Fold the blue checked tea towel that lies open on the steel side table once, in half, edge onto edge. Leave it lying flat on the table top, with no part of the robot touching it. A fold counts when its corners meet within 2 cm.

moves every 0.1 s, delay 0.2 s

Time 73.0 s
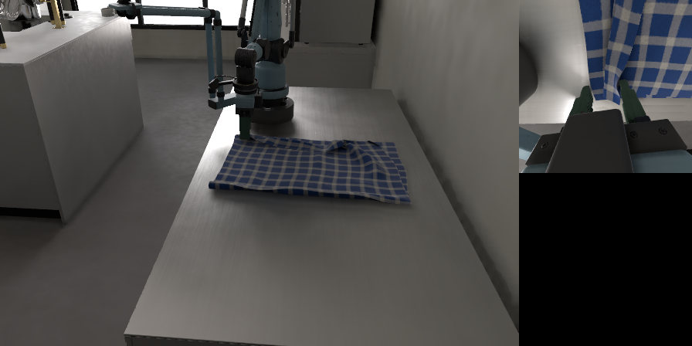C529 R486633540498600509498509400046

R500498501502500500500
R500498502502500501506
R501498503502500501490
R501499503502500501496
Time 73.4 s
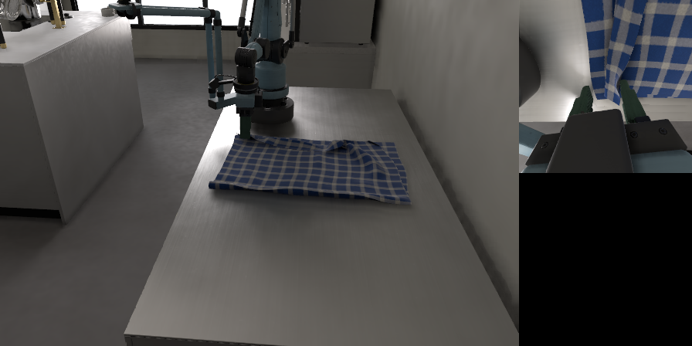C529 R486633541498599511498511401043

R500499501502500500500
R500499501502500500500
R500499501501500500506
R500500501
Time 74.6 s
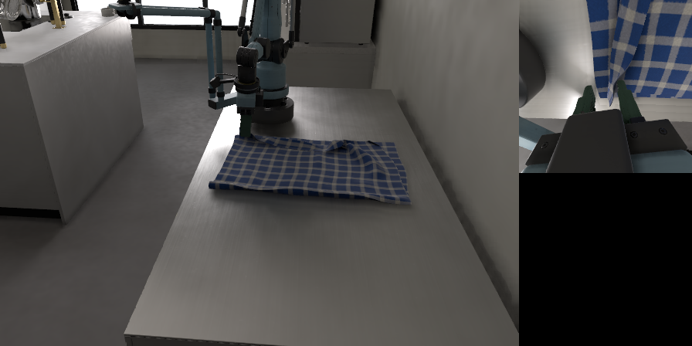C529 R487632542496599514498514401038

R500501499500501500476
R500501500
hold
hold
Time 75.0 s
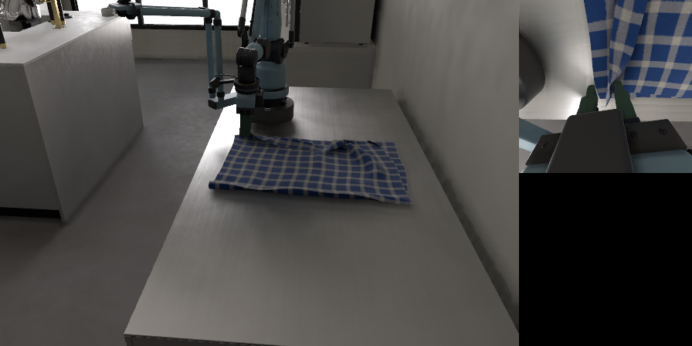C529 R487633541497599514497514401022

R500500500500500501493
hold
R500501500500500500504
hold
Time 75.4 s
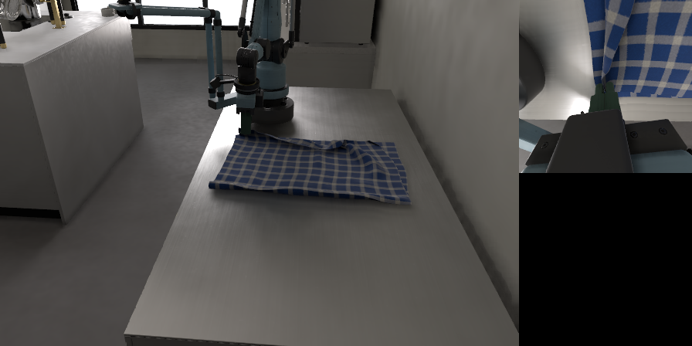C529 R487633542496599514496514401004

hold
hold
R500500500500500500495
hold
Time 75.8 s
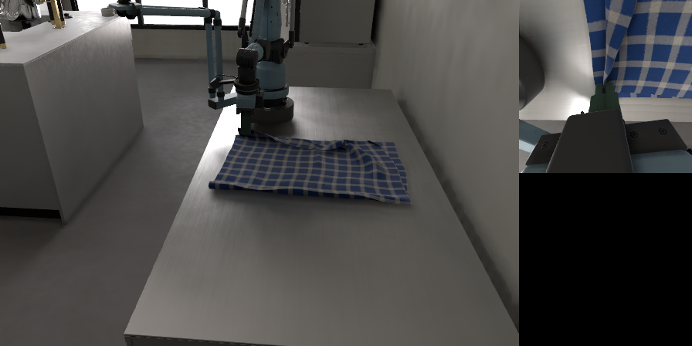C529 R487633542496599514496514401006

hold
hold
hold
hold
hold
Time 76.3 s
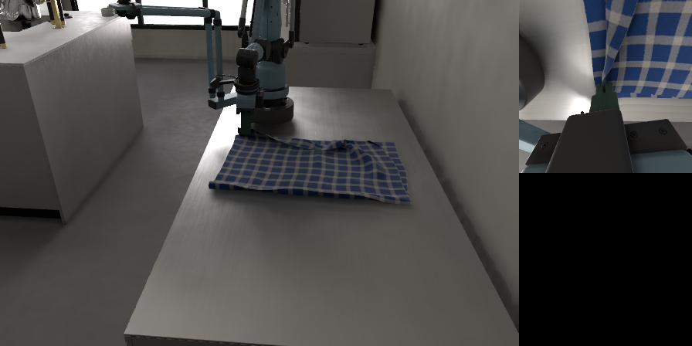C529 R487633542496599514496514401002

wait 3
R499498500
R499497500499500500500
R499495499
R499494499499500501500
R497493499498499501500
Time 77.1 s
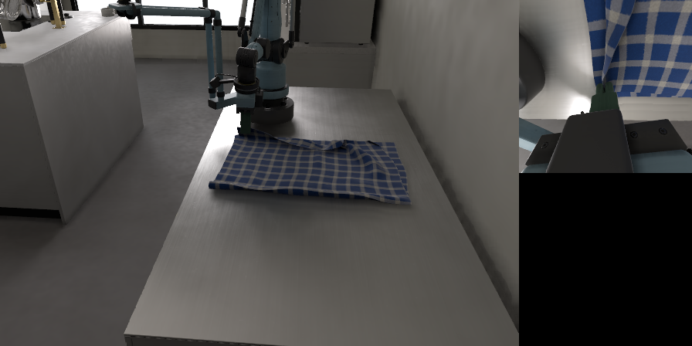C529 R486632542496599514496514401002

R497492499498498501500
R497492498498499502500
R497492498498499502500
R496492498498498502500
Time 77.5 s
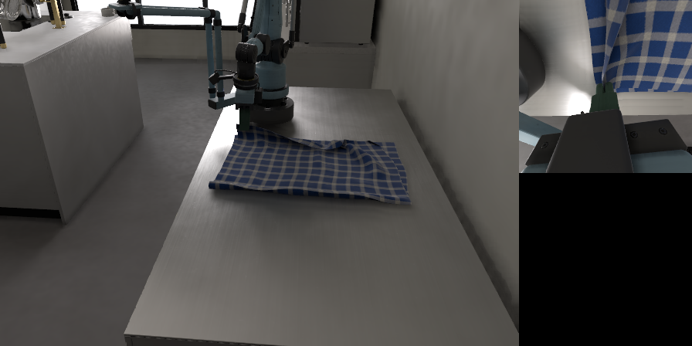C529 R485629541495599512498512401002

R495492499
R495493499499498502500
R496495499
R497496498499498501500
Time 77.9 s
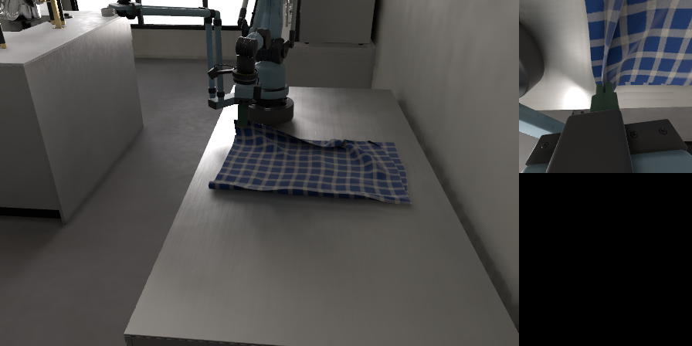C529 R484626540492599509499509400002

R498497499499499501500
hold
hold
hold
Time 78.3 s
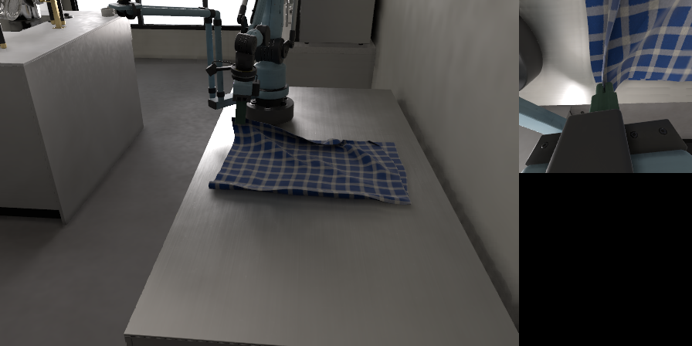C529 R483624540491599508501508400002

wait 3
R500501500
R499502500
R499504501499500500500
R499505502
R499506503498500500500
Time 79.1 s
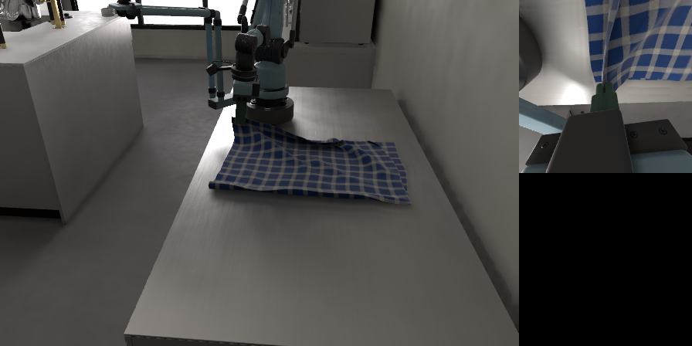C529 R482625540490599508501508400002

R499507503498500500500
R499508503498500500500
R499508502498499500500
R499508502498499500500
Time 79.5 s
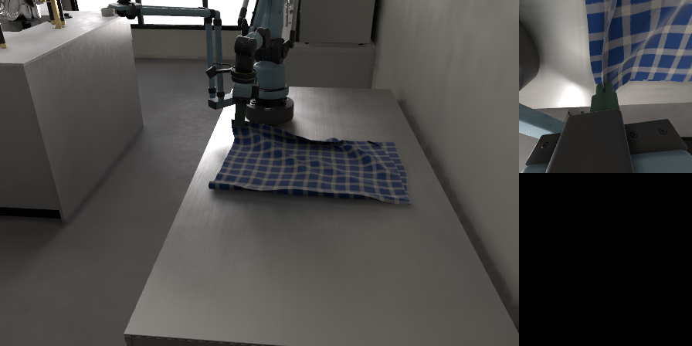C529 R482627541490599506501506400002

R500508501498500501500
R500507501498500501500
R501506501
R501505500499500500500
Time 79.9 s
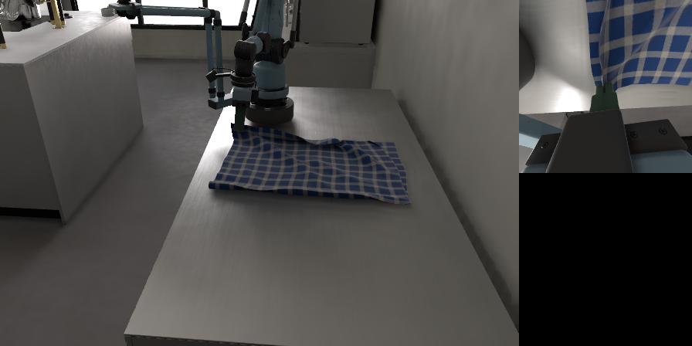C529 R482630542490599503502503400002

R500504499
R500502500499500500500
hold
hold
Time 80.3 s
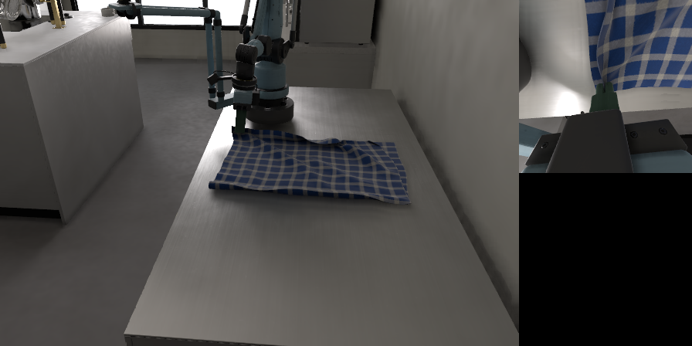C529 R482633542489599502502502400002

hold
R500500500500500500532
hold
hold
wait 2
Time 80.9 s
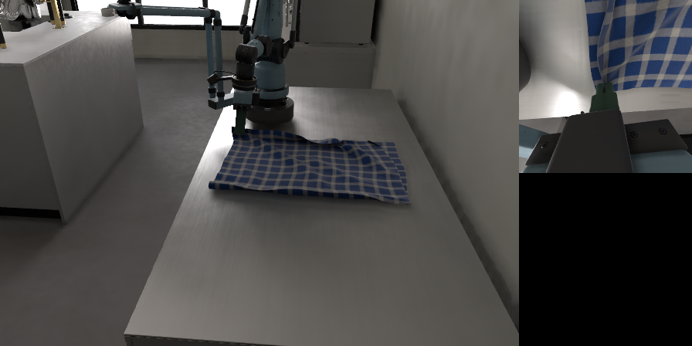C529 R482633542489599501502501400002

hold
hold
R500500500501500500500
R500500501502500500500
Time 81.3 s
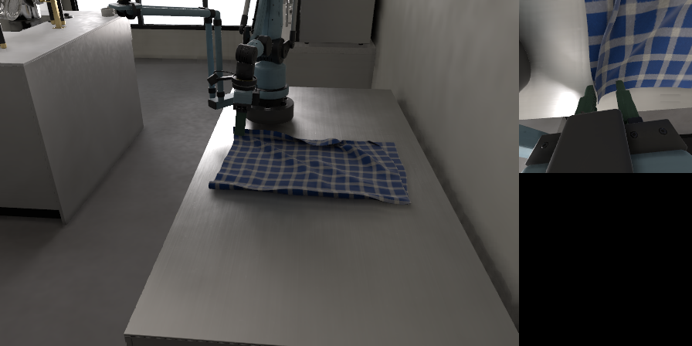C529 R482633542489599501502501400034

R500500502503500500500
R501500504503500500500
R501500505504501500500
R501500506505501501500
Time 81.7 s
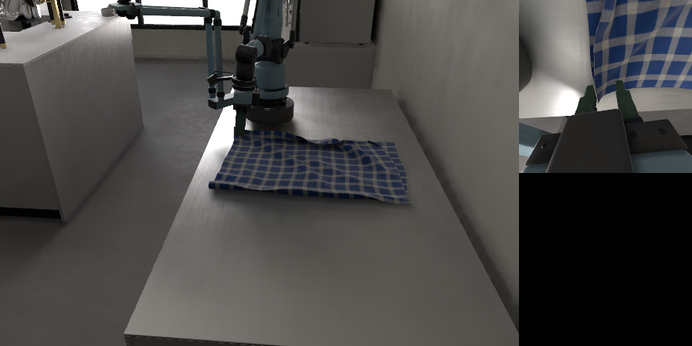C529 R482633542489599503502504400034

R501500506506500501500
R501500506506500501500
R501500506506500501500
R501501506506500501500
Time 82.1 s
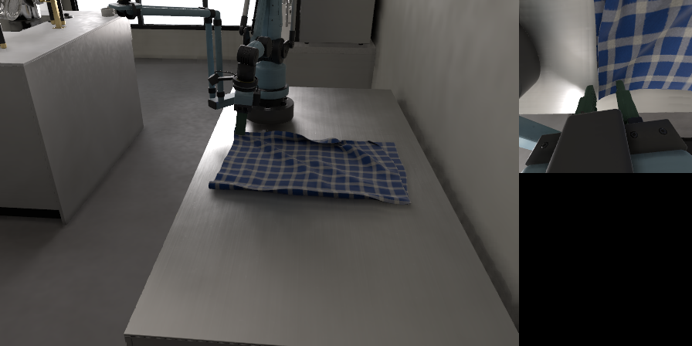C529 R482633545489599510501510401034

R501501506506500501500
R501501506506501501500
R501501506
R501502505503500500500
